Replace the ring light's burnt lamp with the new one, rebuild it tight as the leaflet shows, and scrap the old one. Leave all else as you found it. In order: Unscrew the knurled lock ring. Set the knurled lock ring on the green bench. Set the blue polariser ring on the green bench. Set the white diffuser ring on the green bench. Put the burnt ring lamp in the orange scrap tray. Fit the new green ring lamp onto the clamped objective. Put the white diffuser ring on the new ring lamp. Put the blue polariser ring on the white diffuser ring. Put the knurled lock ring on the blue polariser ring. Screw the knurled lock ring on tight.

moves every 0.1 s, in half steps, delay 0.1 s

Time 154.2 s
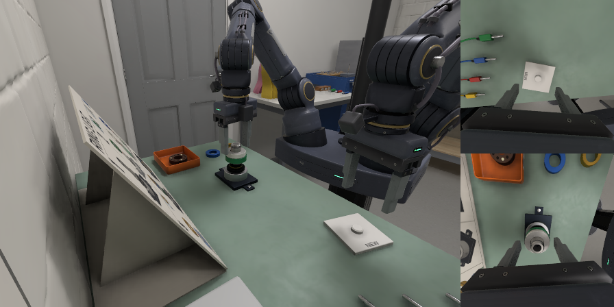C524 R504563400500600499573500569068e513477473 L564565345500600500461500592075e625468375

R498458511
R488470529
R479486549
R474498562
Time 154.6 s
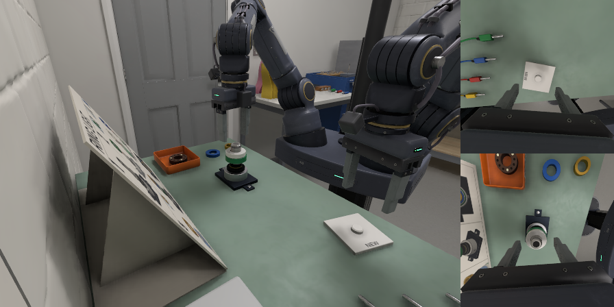C524 R502556405500600499572500569068e516473479 L564565345500600500461500592075e625468375

R473504565
R474514562
R473522561
R474532560
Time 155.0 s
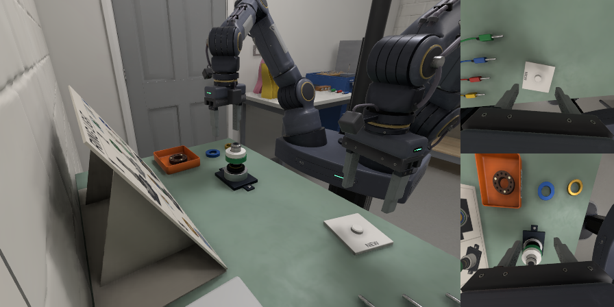C524 R497558416500600499572500569068e518472486 L564565345500600500461500592075e625468375

R476534559
R476538559
R476536559
R478536557
